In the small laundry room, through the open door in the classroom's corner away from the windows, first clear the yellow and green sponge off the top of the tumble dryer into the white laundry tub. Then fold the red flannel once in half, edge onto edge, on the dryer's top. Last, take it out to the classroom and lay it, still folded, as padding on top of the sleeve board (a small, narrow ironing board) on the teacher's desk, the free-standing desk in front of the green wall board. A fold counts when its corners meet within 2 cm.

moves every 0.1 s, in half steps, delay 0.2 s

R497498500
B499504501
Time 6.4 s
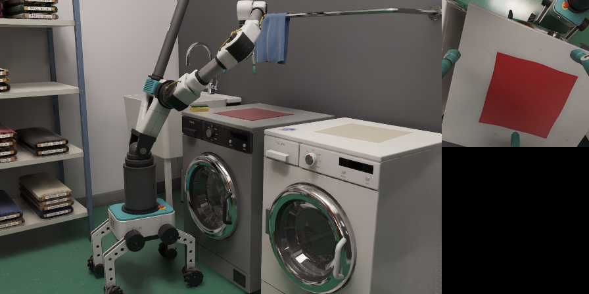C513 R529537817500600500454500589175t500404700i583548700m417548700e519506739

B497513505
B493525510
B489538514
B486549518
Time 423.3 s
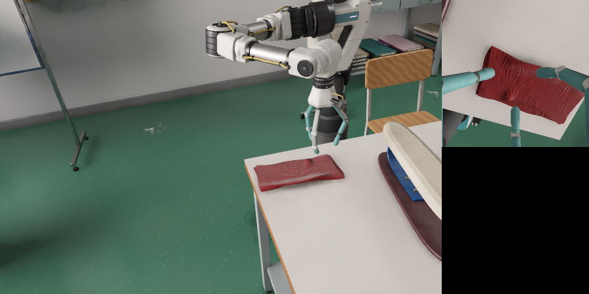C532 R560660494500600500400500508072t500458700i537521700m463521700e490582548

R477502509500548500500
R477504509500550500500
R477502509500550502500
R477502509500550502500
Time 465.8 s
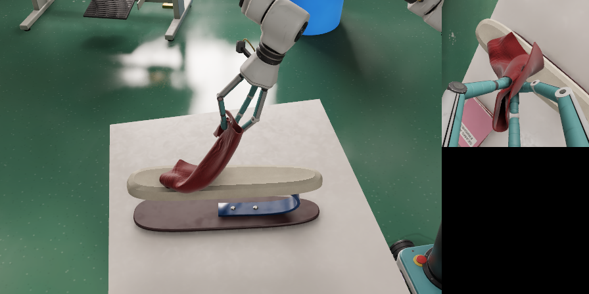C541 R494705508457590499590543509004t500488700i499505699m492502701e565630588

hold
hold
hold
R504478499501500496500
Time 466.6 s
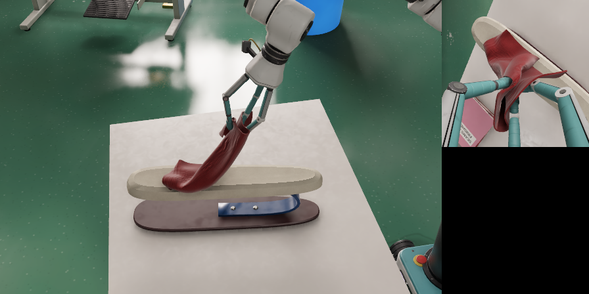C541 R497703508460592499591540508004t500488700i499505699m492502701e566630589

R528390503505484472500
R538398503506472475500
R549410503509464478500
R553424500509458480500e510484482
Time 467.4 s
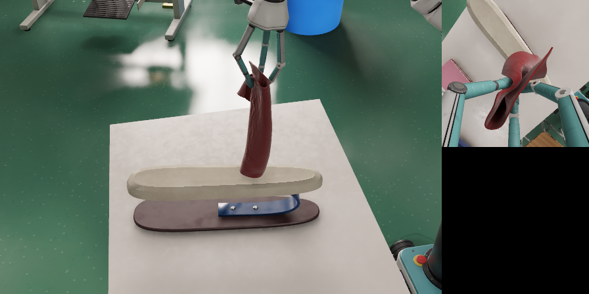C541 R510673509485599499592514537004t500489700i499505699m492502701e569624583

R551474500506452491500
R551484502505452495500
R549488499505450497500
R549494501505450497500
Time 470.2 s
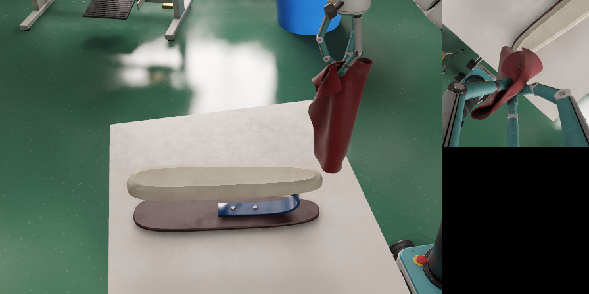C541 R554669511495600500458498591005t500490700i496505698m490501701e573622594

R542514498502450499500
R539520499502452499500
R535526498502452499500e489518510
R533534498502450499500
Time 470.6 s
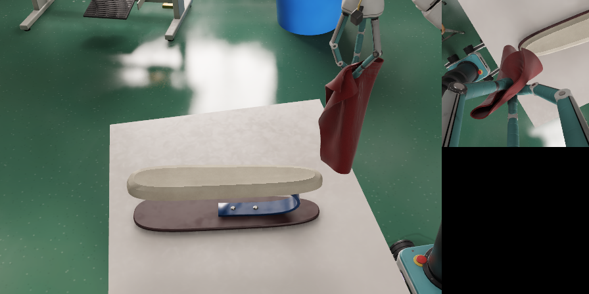C541 R561671511495600500433497574006t500490700i496505698m489501701e571624595

R533540500501450496500
R529546499501450496500
R527548498501450496500
R527550498501450496500
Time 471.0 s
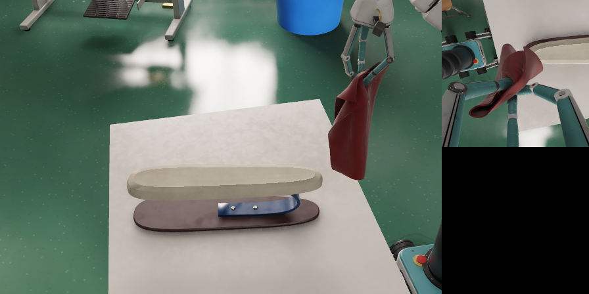C541 R566677511496600500415497552006t500490700i495505698m489501701e569627596

R529552499501452496500
R527556498501452496500e482534506
R525560500501454496500e482536506
R521564499502460499500
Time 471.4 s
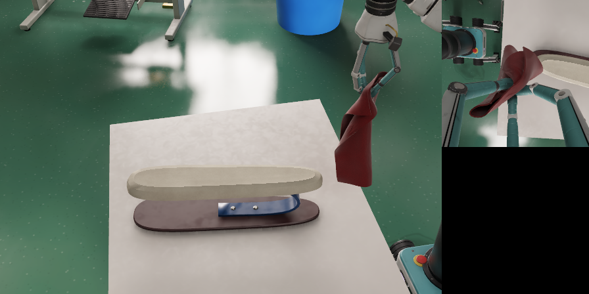C541 R571686511499600499403499525006t500490700i495505698m489501701e565633597

R517568498500468498500
R511568498500478498500
R507566497500488500500
R502560499500494500500
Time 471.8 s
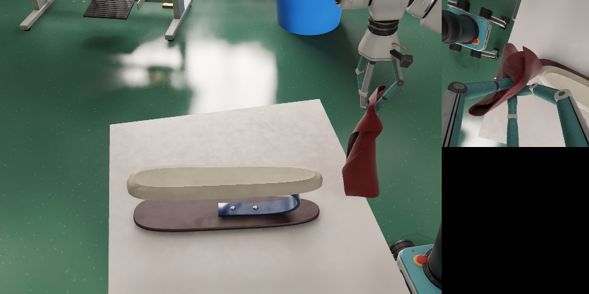C541 R574698511500600500400500502006t500490700i495505698m489501701e562639597

R502552499
R502534499
hold
hold
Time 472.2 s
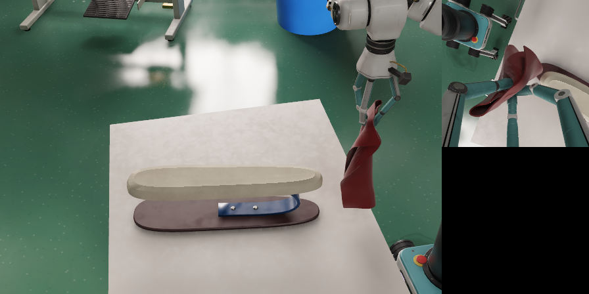C541 R574708511500600500400500498006t500490700i494505698m489501701e560645597

hold
hold
R499514498
R497532497
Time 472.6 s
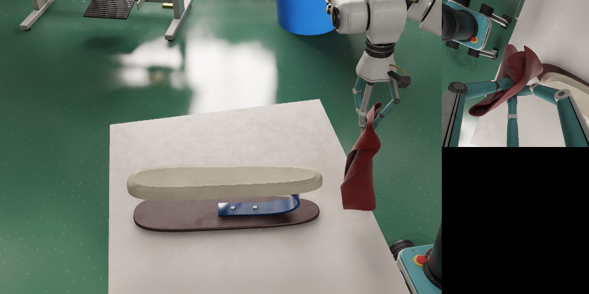C541 R574709511500600500400500498006t500490700i494505698m489501701e559647598

R490548498e494522507
R484554498
R480556499
R474556498
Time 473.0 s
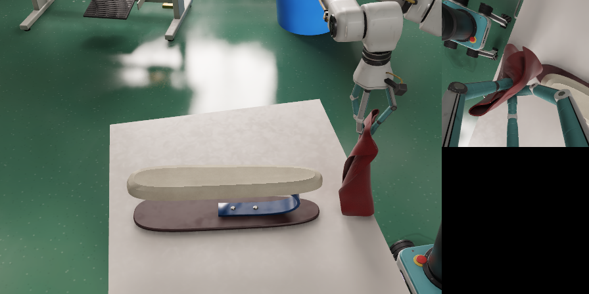C541 R573715511501600500400501498006t500490700i494505698m489501701e558649598

R468554496
R466552498
R464550498500500502500
R461548499
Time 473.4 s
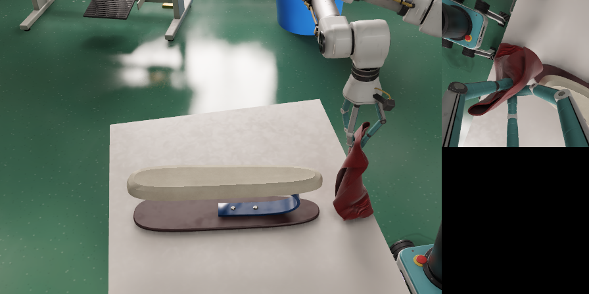C541 R568725511501600500400501498006t500490700i494505698m489501701e557654598

R457542498
R455536498
R451530497
R447524498
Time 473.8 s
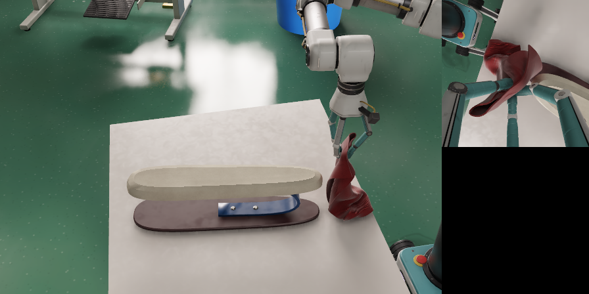C541 R560733511500600500400500498006t500490700i494505698m489501701e556660599

R445518497500500500500e498514501
R445512497500500498500e498510500
R448508496501500496500e497510495
R448506496499500494500e497510495
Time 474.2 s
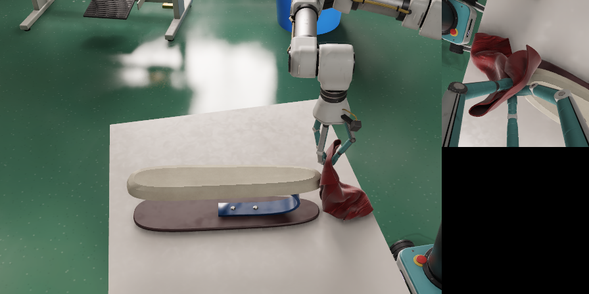C541 R551738511501600500400501498006t500490700i494505698m489501701e555663599

R447504498499500494500e496514493
R445502497499500494500
R449500498499500494500
R455498498499500494500
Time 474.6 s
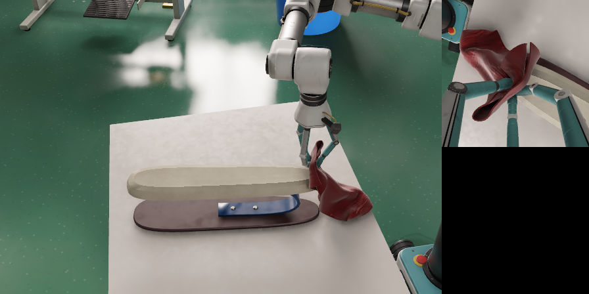C541 R542739511505600500400505498006t500490700i495505698m489501701e554664598

R472498497501500496500
hold
hold
hold
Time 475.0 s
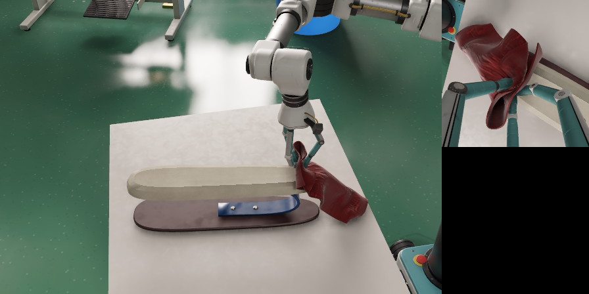C541 R535739511509600500400509498006t500490700i495505698m489501701e553667596

hold
hold
hold
hold
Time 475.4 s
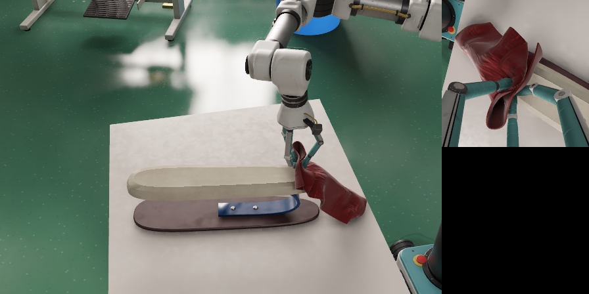C541 R535739511508600500400508498006t500490700i495505698m489501701e553666596

hold
R484498498500500498500
R466498498
R447498498
R439500498500500498500
R435498497500500498500
R433500496500500498500
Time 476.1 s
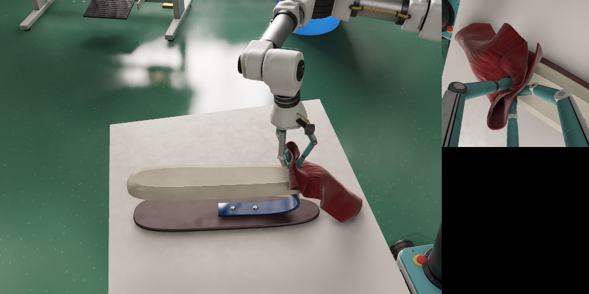C541 R530739511510600500400510498006t500490700i495505698m489501701e553667594

R431498496500500498500
R433498496
R433498498500500498500
R435498497
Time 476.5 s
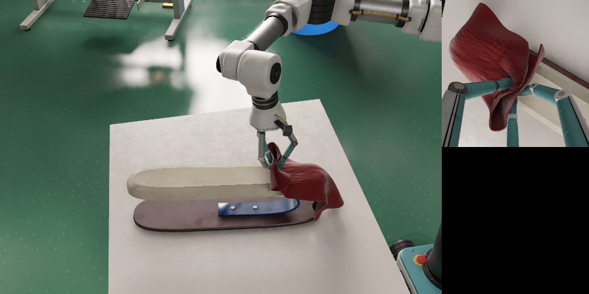C541 R518739510512599500401512498006t500490700i495505698m489501701e552669589

R439498498
R449498498500500500500
R467498498
hold
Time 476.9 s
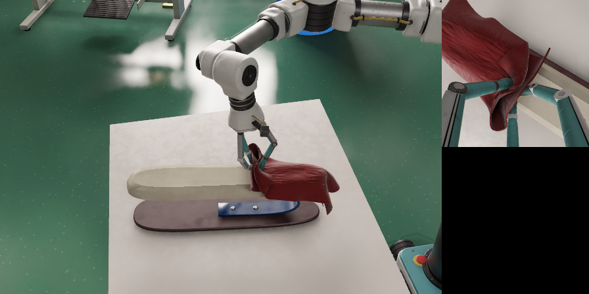C541 R507739510513599500401513498006t500490700i495505698m489501701e551670581

hold
hold
hold
hold
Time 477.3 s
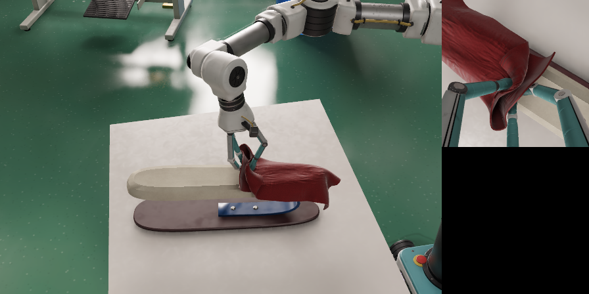C541 R502739510514599500401514498006t500490700i495505698m489501701e550670578

hold
hold
hold
hold
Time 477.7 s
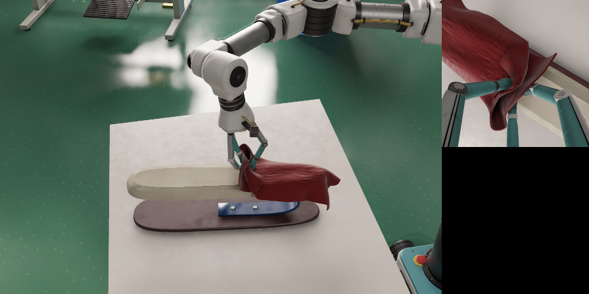C541 R502739510513599500401513498006t500490700i495505698m489501701e550670578

hold
R502498499500500498500
R499498498500500500500
R484498498500500502500
R469498499501502506500
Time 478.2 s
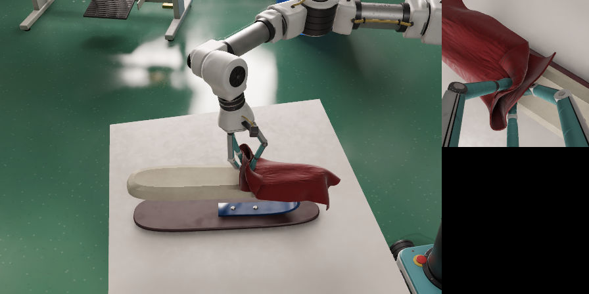C541 R502739510514599500401514499006t500490700i495505698m489501701e550670578

R455498500500502510500
R449500498501504513500
R445500497501504513500
R445500497501504513500
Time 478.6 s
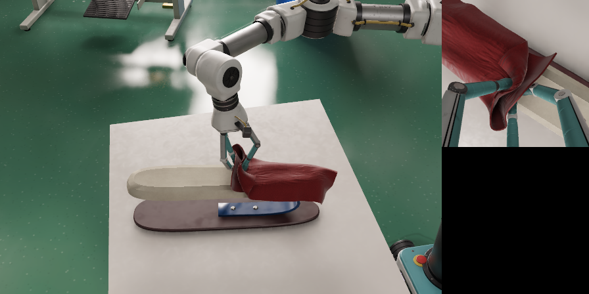C541 R496740510510599500401510499006t500490700i495505698m489501701e550670576

R445500497499504512500
R447500498499504512500
R447500500501504513500
R449500498501502513500
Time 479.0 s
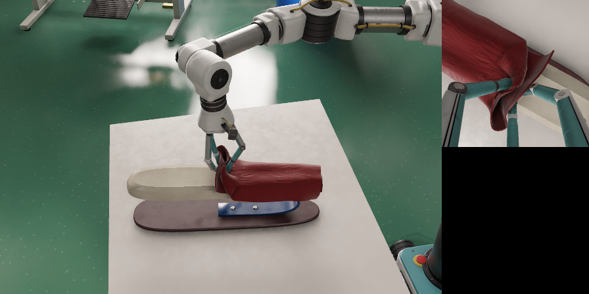C541 R486740510504600500400504502006t500490700i495505698m489501701e550670570

R449500498501502513500
R451500499500504510500
R455500498500504510500
R464500498500502510500
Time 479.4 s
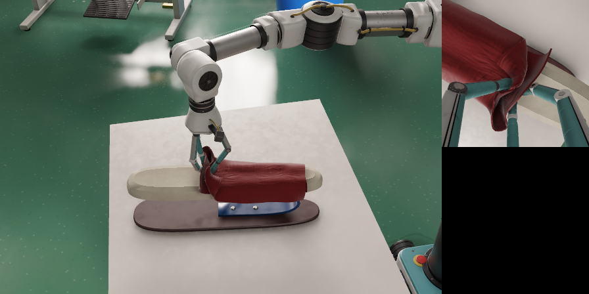C541 R476740510498600500400498504006t500490700i495505698m489501701e551671563

R480498497
hold
R500498500
hold
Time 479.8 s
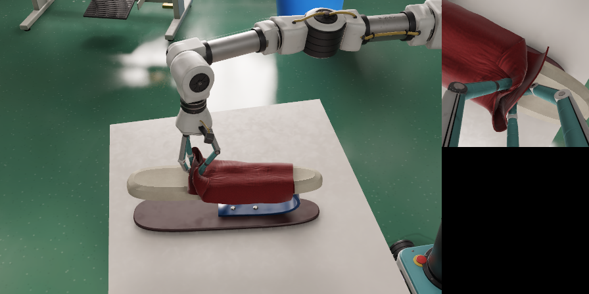C541 R470741510494600500400494505006t500490700i495506698m489501701e552672556

hold
Rt500499499i506497500m507501497
Rt500499500i505497500m500506500
Ri508499502m496508502
Ri509499503m495507502
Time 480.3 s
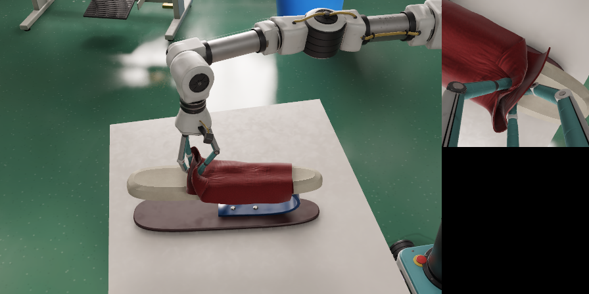C541 R469741510493600500400493505007t500488699i497506698m489502701e552672556

Ri509499503m494505502
Ri509499502m494503501
Ri509501502m494503501
Ri508502502m495503500
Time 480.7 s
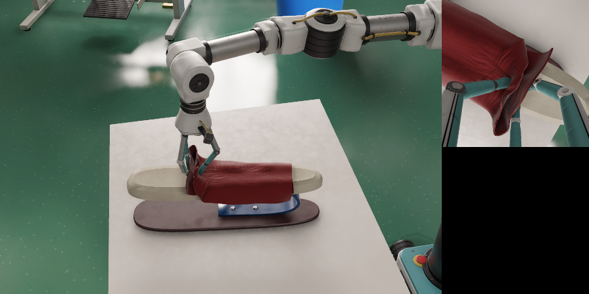C541 R469741510493600500400493505014t500488700i505507701m483510703e552672556

Ri508502502m495503500
Ri506502501m495503500
Ri506502501m495503501
Ri505503501m495503501
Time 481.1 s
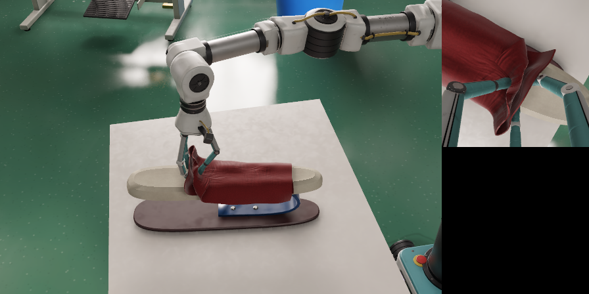C541 R469741510493600500400493505025t500489700i515509703m476514704e552672556

Ri505503500m495503500
Ri504502500
Ri505502500m496502499
Ri505503501m496502500
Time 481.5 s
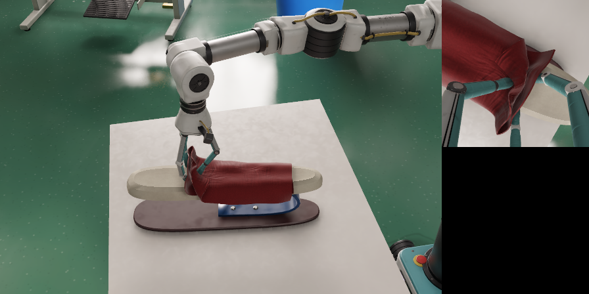C541 R469741510493600500400493505034t500489700i521513704m470518704e552672556

Ri505503500m495503500
Ri504503500m495503500
Ri504502500m496502500
Ri505503500m496502499
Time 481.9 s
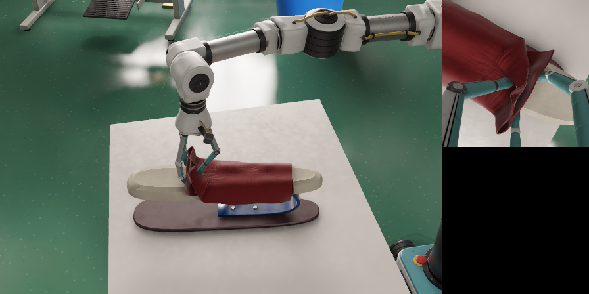C541 R469741510493600500400493505043t500489700i527516704m464521704e552672556

Rm496502499
Ri504502500m496502500
Ri504502500m495503500
Ri504502500m495503500
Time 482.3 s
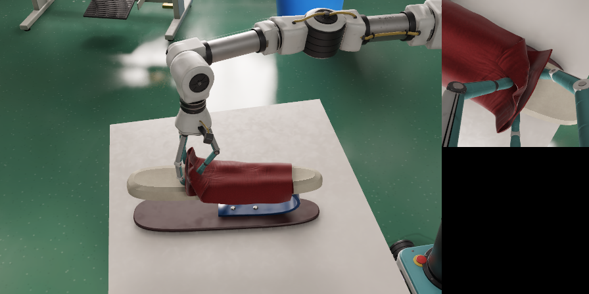C541 R469741510493600500400493505051t500489700i533519704m459524703e552672556

Ri504502499m496502499
R501498496500500502500i504502499m496502499
R494498490501500506500i504503499m496502499
R489498485500500510500i505503500m496503499
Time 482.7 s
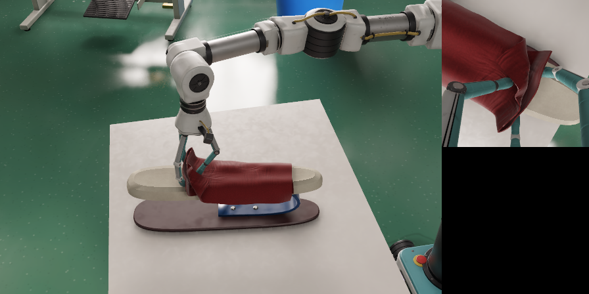C541 R469741510493600500400493505059t500489700i537521704m454527703e552672556

R488496481500500510500i505503500m496503499
R488496481500500510500i505503500m496503499
R488496481500500510500i504502499m495502499
R488496481502500511500i504502499m495502499
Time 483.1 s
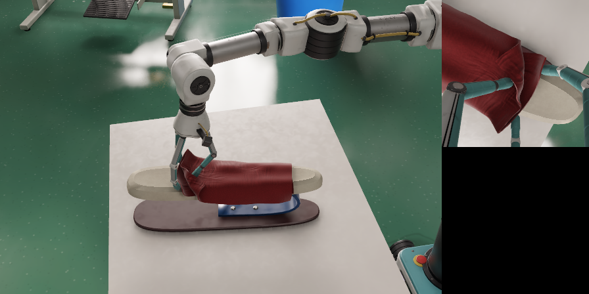C541 R466741508488599500401488505068t500489700i543525703m448530702e552672555

R488496481500500510500i504502499m495502499
R490494481500500510500i505503499m496503499
R492496482500500508500i505503499m497502499
R495496486501500506500i505503499
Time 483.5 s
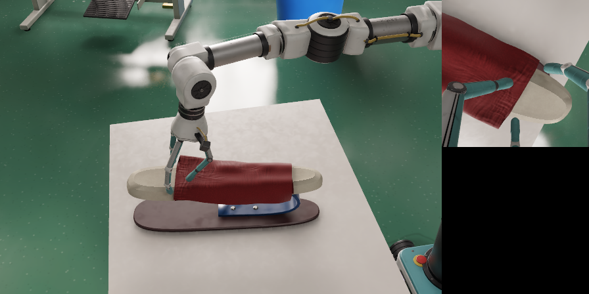C541 R463740504483598500402483505076t500489700i549528702m442533700e553672551

Ri505503499
Ri505503499
Ri505503499
Ri504502499
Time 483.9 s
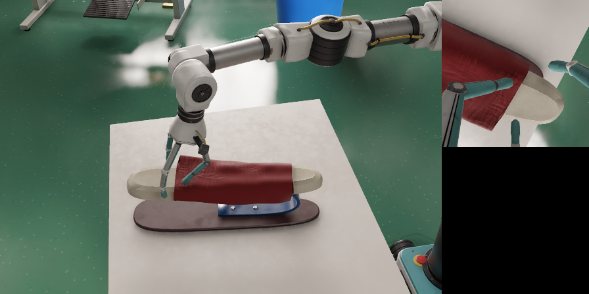C541 R461740502480598500402480505083t500489700i555532701m440535700e554673548

hold
R509490498t500466500i480488500m521488500
R516474494500500502500t500460500i484491500m516491500
R526456486501500504500t500465499i495497499m505497499
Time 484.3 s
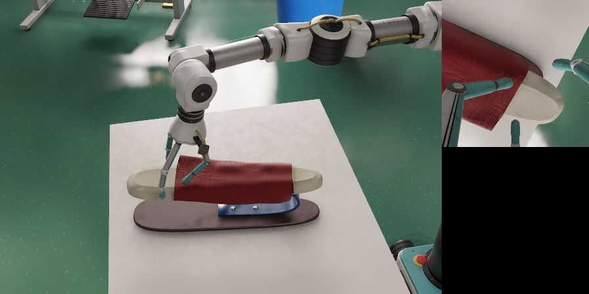C541 R461740502480598500402480505086t500487700i559534700m441534700e554673548

R539442474503500505500t500480499i509505499m491505499
R554438462507500506500t500483500i513508500m487508500
R573440443513498505500t500484500i514509500m486508500
R586444432519496507500t500484500i515509500m486508500
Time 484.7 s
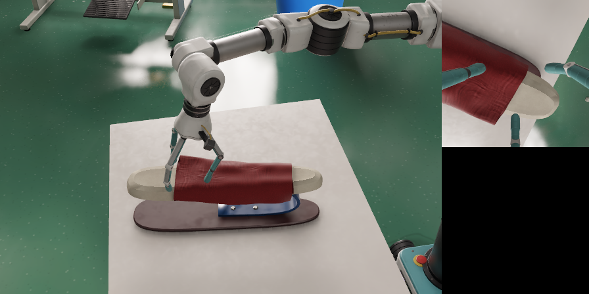C541 R465733499477597501403477505105t500440699i551529699m449529699e553668553

R594448424521496507500t500484500i515508500m485508500
R599460421523494508500t500484500i514508500m485508500
R602478424525494506500t500484500i514508500m486508500
R607504431526494504500t500489500i510506500m490506500e528478435
